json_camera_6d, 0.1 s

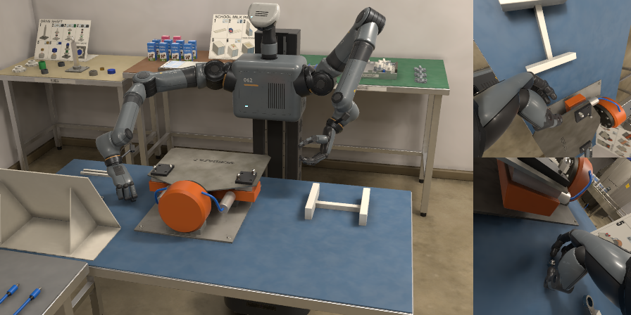R -401 155 2076, 3 90 43, 49 36 -79, 10, tips 17 28 107, 26 65 109, 6 44 75, -13 40 67. L 237 -19 1998, -96 25 -14, -22 -96 -20, 34, tips 17 -22 124, 26 -72 125, 6 -72 124, -15 -72 121. Base. Camera 990, -3 -91 -41
{"right": {"position": [-0.401, 0.155, 2.076], "rotation": [0.872, -0.234, 0.430, 0.488, 0.362, -0.794], "gripper": 0.010, "thumb": [0.017, 0.028, 0.107], "index": [0.026, 0.065, 0.109], "middle": [0.006, 0.044, 0.075], "ring": [-0.013, 0.040, 0.067]}, "left": {"position": [0.237, -0.019, 1.998], "rotation": [0.180, 0.162, -0.970, -0.218, -0.955, -0.200], "gripper": 0.034, "thumb": [0.017, -0.022, 0.124], "index": [0.026, -0.072, 0.125], "middle": [0.006, -0.072, 0.124], "ring": [-0.015, -0.072, 0.121]}, "base": [0.000, 0.000, 0.000]}

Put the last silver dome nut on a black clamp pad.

{"right": {"position": [-0.401, 0.157, 2.078], "rotation": [0.872, -0.235, 0.430, 0.489, 0.365, -0.792], "gripper": 0.005, "thumb": [0.017, 0.031, 0.107], "index": [0.025, 0.060, 0.109], "middle": [0.006, 0.044, 0.075], "ring": [-0.013, 0.041, 0.066]}, "left": {"position": [0.237, -0.019, 1.997], "rotation": [0.179, 0.162, -0.970, -0.219, -0.955, -0.200], "gripper": 0.034, "thumb": [0.017, -0.023, 0.123], "index": [0.026, -0.072, 0.125], "middle": [0.006, -0.072, 0.124], "ring": [-0.015, -0.072, 0.121]}, "base": [0.000, 0.000, 0.000]}
